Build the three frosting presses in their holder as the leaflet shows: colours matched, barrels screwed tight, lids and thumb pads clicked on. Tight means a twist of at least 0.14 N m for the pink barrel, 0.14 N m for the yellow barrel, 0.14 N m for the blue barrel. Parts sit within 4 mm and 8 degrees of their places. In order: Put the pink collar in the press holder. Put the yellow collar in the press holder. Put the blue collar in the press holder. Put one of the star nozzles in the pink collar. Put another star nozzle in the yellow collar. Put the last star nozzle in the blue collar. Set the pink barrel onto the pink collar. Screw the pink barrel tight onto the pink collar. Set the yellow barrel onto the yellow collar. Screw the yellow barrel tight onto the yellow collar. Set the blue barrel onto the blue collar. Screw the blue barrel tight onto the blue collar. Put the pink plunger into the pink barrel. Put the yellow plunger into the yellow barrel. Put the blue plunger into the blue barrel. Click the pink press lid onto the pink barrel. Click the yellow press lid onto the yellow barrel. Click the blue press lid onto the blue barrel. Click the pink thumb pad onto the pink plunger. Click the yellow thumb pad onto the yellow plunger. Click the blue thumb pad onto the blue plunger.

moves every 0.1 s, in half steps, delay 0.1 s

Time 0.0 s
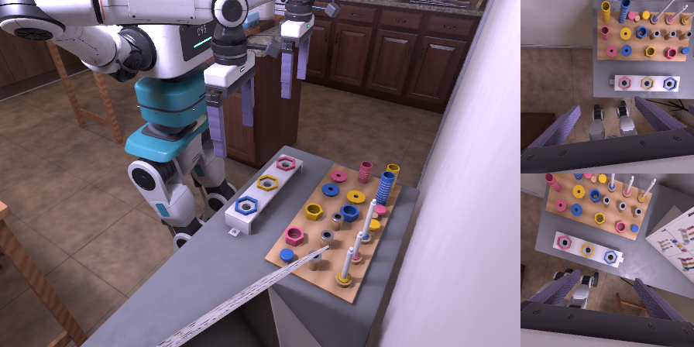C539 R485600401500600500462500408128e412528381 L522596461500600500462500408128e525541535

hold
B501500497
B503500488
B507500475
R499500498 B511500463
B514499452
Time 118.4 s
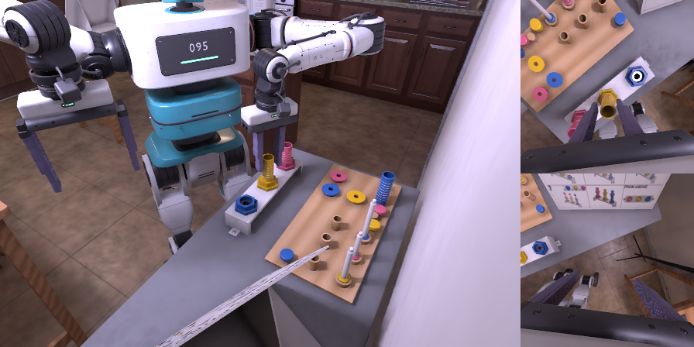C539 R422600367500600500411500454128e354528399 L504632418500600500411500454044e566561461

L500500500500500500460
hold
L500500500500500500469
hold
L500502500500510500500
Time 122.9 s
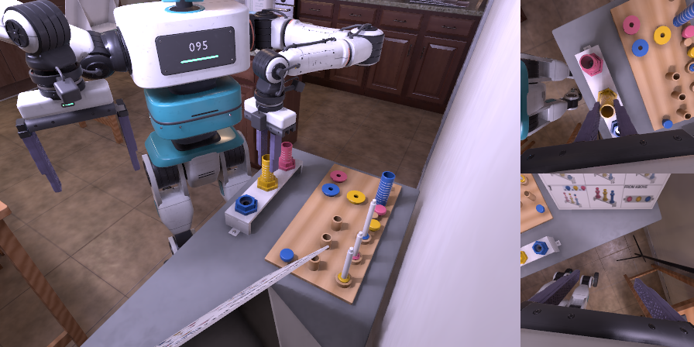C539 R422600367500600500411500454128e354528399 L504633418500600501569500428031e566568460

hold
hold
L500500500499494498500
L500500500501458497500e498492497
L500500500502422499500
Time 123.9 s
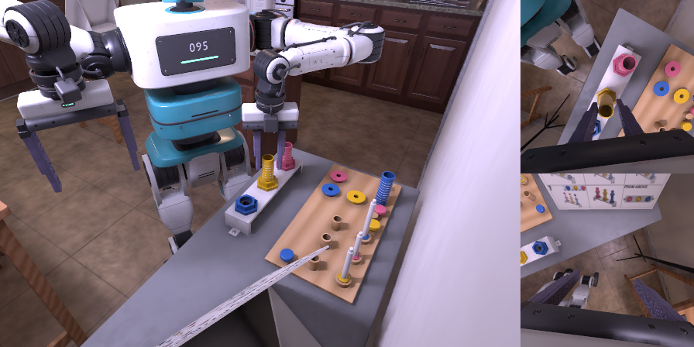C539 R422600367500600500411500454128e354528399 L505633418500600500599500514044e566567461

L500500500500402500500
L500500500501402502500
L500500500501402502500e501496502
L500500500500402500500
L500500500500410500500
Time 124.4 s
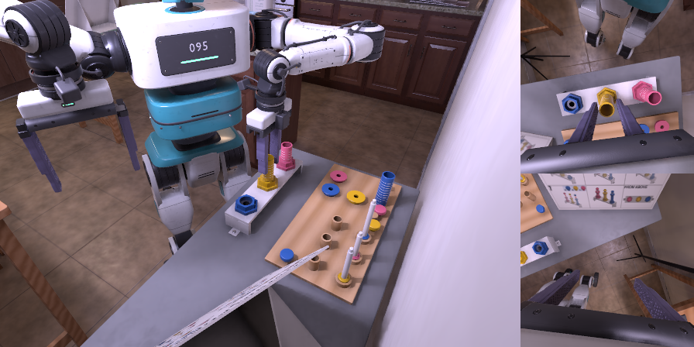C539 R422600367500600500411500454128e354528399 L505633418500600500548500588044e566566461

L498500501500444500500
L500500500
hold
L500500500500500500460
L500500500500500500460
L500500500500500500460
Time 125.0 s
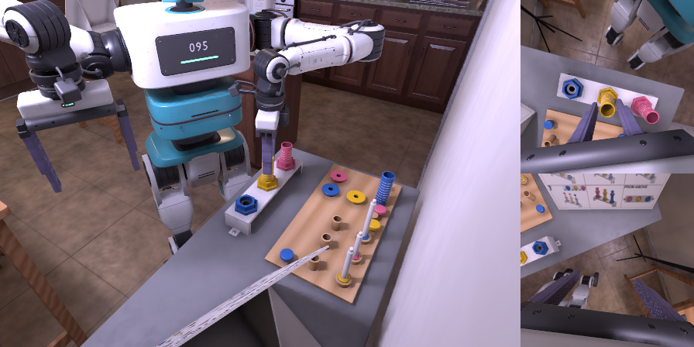C539 R422600367500600500411500454128e354528399 L504633418500600500515500599044e566566461

L500500500500500500461
hold
hold
L500500500500502500500
L500502500500516500500
L500502500500528500500e501494502
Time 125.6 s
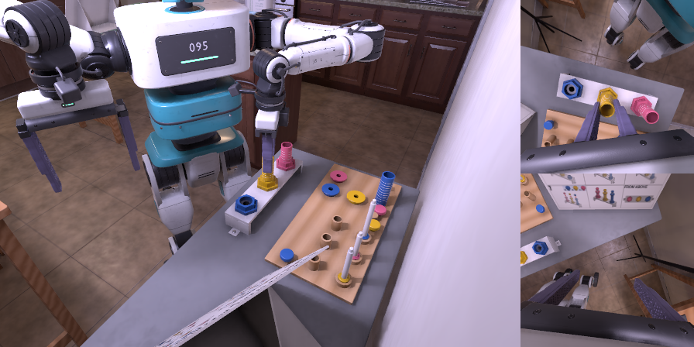C539 R422600367500600500411500454128e354528399 L504633418500600500517500599031e566566461

L500502500500522500500
hold
hold
L500502500500502500514
L500502500500502500513
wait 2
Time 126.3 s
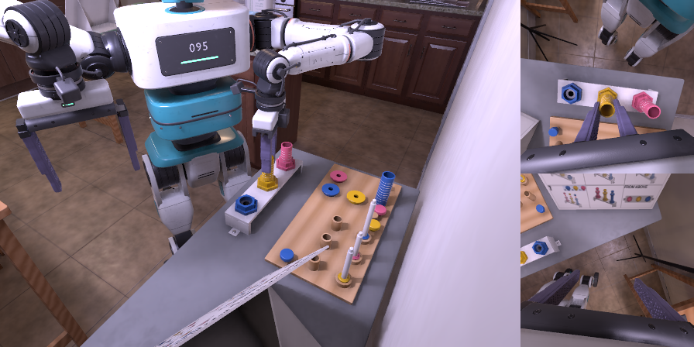C539 R422600367500600500411500454128e354528399 L504633418500600500528500596031e566565461

hold
hold
hold
hold
L500482500
L502464499
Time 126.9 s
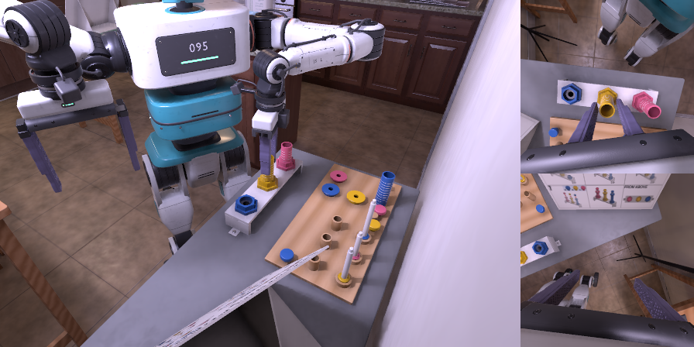C539 R422600367500600500411500454128e354528399 L504633418500600500529500596044e566565461

L504446500
L511440498500496500500
L536458495500488500500
L565484492500478500500
L586502489500472500500
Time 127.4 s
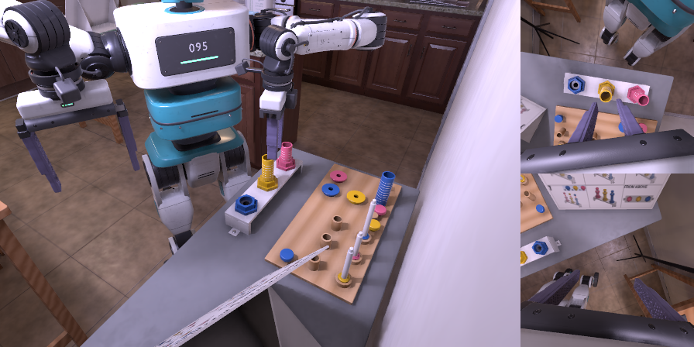C539 R422600367500600500411500454128e354528399 L510620417500600500523500597044e567560464

L600510488502468499500
L606510486502466499500e525506550
L605510485500466500500e520504546
L603510486499466498500e516506539
L604510487499466498500e512508532
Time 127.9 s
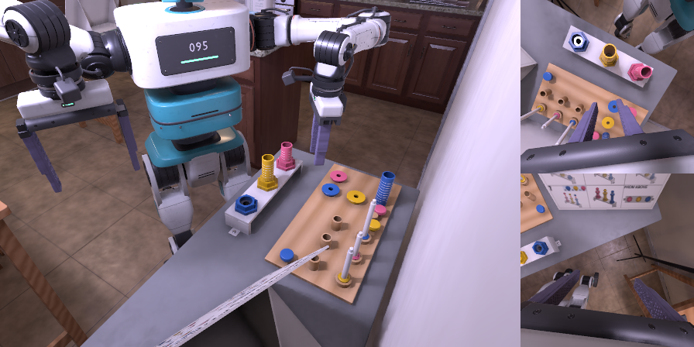C539 R422600367500600500411500454128e354528399 L535622413499600500495500600044e574562477

L605508485499466498500e510506529
L605510485499466498500
L603510486499466498500
L601510487501466497500
L592508487501470497500
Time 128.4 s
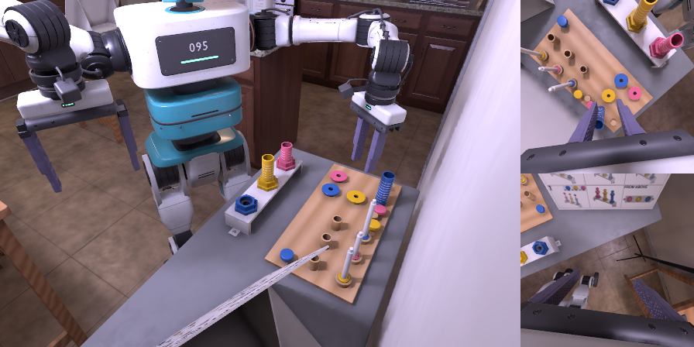C539 R422600367500600500411500454128e354528399 L566625409499600500460500592044e577564483

L577508489499476498500
L549512492499484498500
L523516496499492498500
L508510498
hold
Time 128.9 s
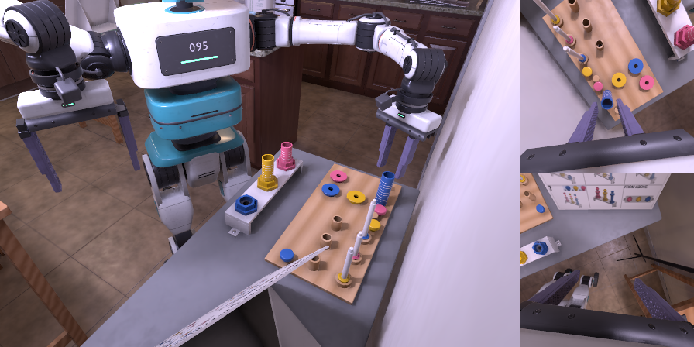C539 R422600367500600500411500454128e354528399 L581629407500600500446500584044e577566482

hold
hold
hold
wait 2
L498514501
L498528501
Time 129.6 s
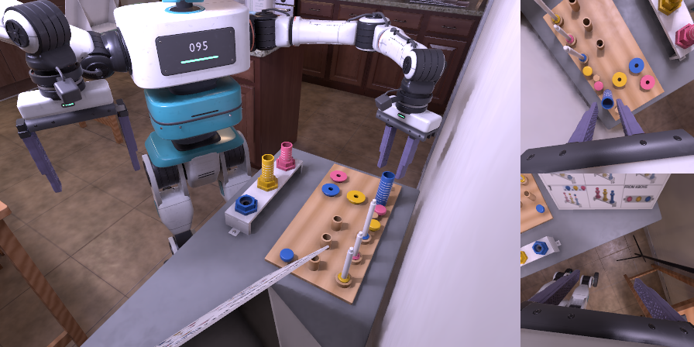C539 R422600367500600500411500454128e354528399 L581629407500600500446500584044e577566482

L499536503e501506502
L500534500
L500522500
L500514500
hold
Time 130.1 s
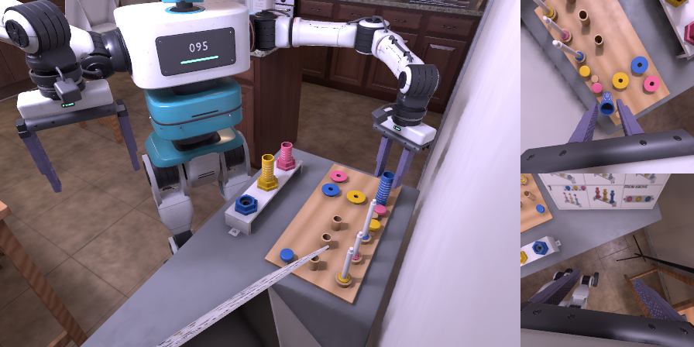C539 R422600367500600500411500454128e354528399 L581637408500600500446500584044e577568483

hold
L500500500500500500460
L500500500500500500460
L500500500500500500460
L500500500500500500466
hold
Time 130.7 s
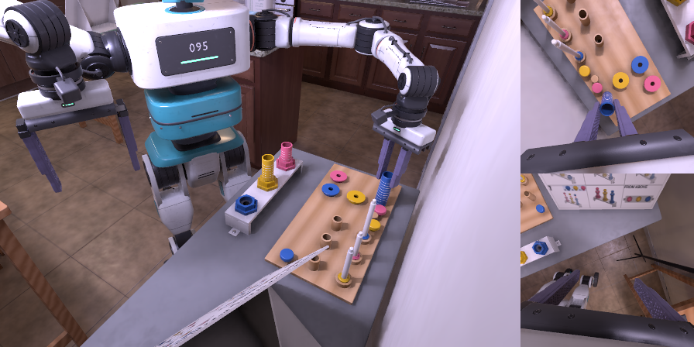C539 R422600367500600500411500454128e354528399 L581637408500600500446500584031e577568483

hold
L500486500
L500468500
L496448500500498500500
L487438498500494500500
L462452495501486502500
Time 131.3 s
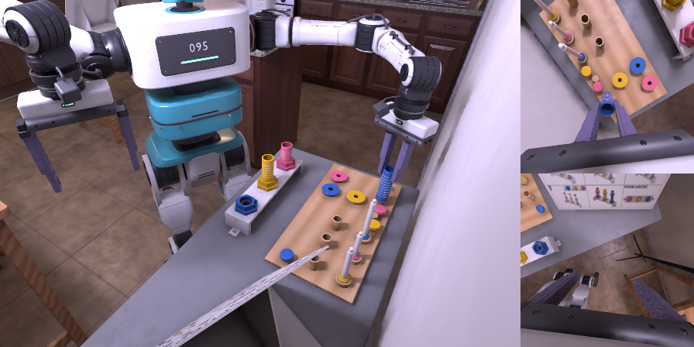C539 R422600367500600500411500454128e354528399 L580631408500600500445500584031e577566483

L434472490501476502500
L414484488500470500500e492484479
L406488486500468500500
L402490488501466502500
L402490488501464502500
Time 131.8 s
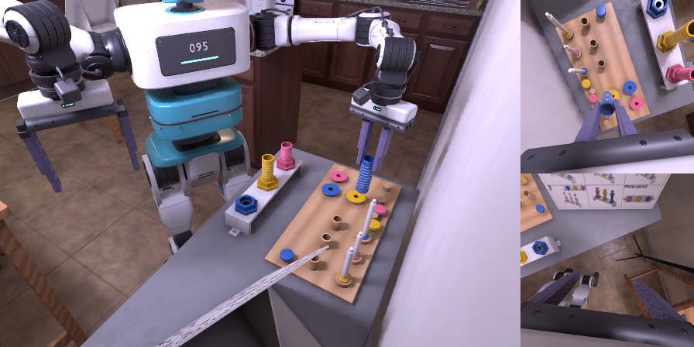C539 R422600367500600500411500454128e354528399 L562622405501600500428501569031e575562479

L404488487501464502500
L404488487501466502500
L401490486499466503500e476486456
L401490486498464501500e471478455
L402488488500464500500
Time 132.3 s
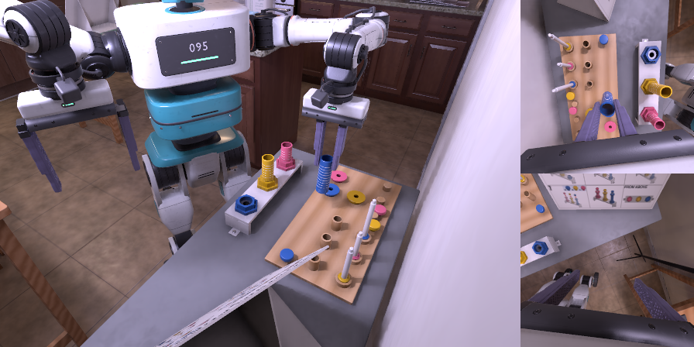C539 R422600367500600500411500454128e354528399 L538620402500600500411500545031e570560468

L402488488501466502500
L404488487499466503500
L404490487501464502500
L404490487501464502500
L407494488498466501500e447482454
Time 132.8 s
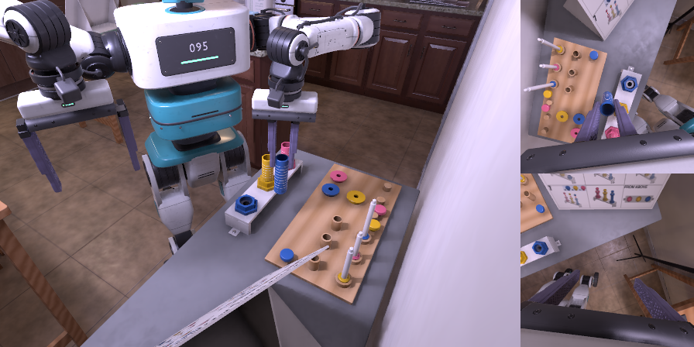C539 R422600367500600500411500454128e354528399 L512617398500600500401500513031e559555453

L421506488498472501500
L439516492498480501500
L467522496501488502500
L490522499
L498514501
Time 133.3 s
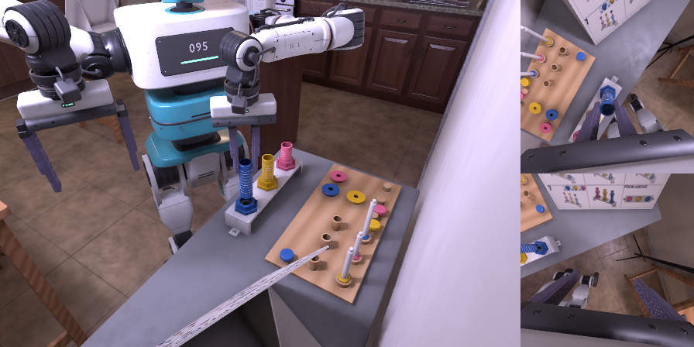C539 R422600367500600500411500454128e354528399 L490618396500600500401500487031e547554444

L500504500
hold
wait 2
L502506499
L502514499497500499500
L502518499
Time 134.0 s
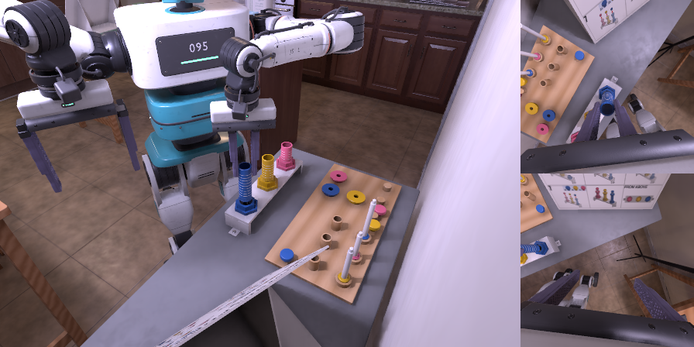C539 R422600367500600500411500454128e354528399 L490621395500600500401500486031e548555444

L500516500500500500500
L500512500
L500506500
L500506500
hold
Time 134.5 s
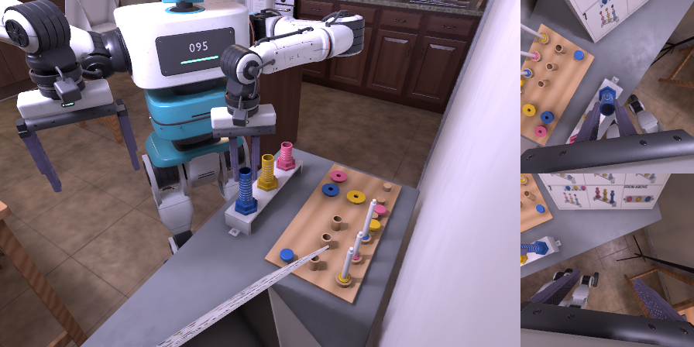C539 R422600367500600500411500454128e354528399 L490624395500600500401500486031e548557443

hold
L500506500500544500500
L500506500500588500500e502508499
L500506500500606500500
L500506500500608500500
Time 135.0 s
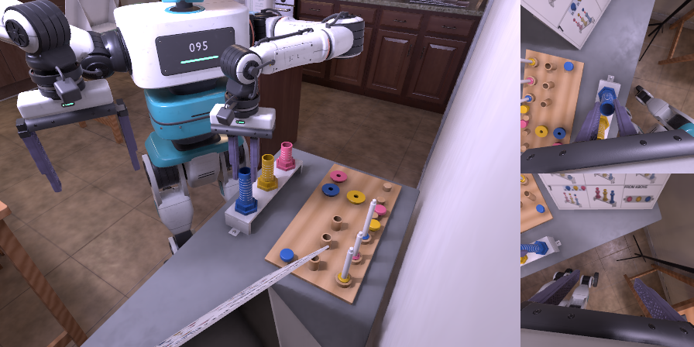C539 R422600367500600500411500454128e354528399 L490624395500600500404500528031e548558443

L500504500500606500500e503510501
L500504500500606500500
L500504500500608500500
L500504500500608500500e503508501
L500504500500606500500
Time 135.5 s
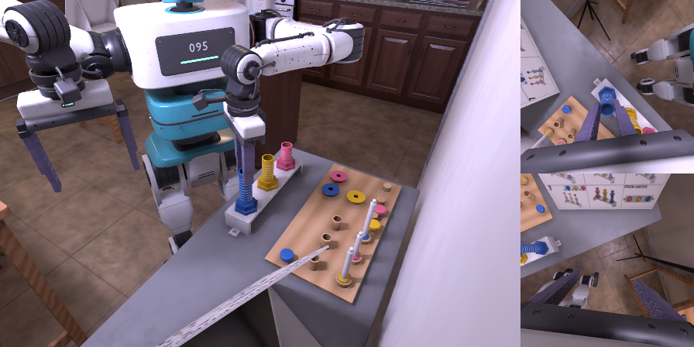C539 R422600367500600500411500454128e354528399 L490624395500600500472500596031e548561443

L500504500499606498500
L500504500499608498500
L502504499500608500500e499506498
L502504499500606500500
L500504500498606501500
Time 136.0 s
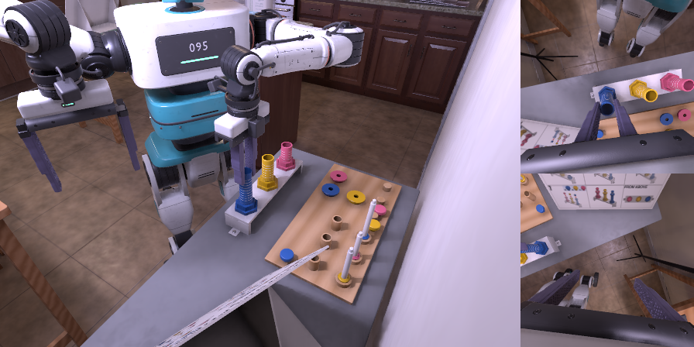C539 R422600367500600500411500454128e354528399 L490624395500600501566500575031e548562443

L500504500498608501500e504504502
L502504499500608500500
L500504500499606498500
L500504500497606499500
L502504499498608501500
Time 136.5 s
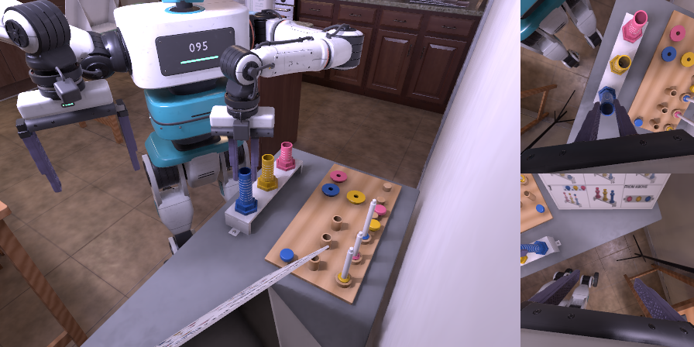C539 R422600367500600500411500454128e354528399 L490624396500600501600500495031e548564442

L502504499500600500500e500500500
L501502497500562500500
hold
L500502500
hold
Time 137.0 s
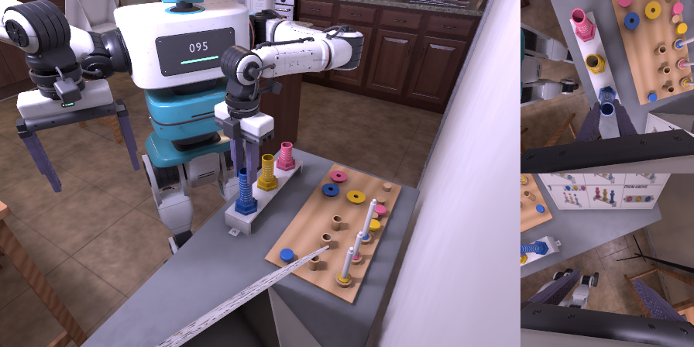C539 R422600367500600500411500454128e354529399 L490624395500600501575500434031e548564442

L500502500500502500514
L500502500500502500513
hold
hold
L502502499500496500500
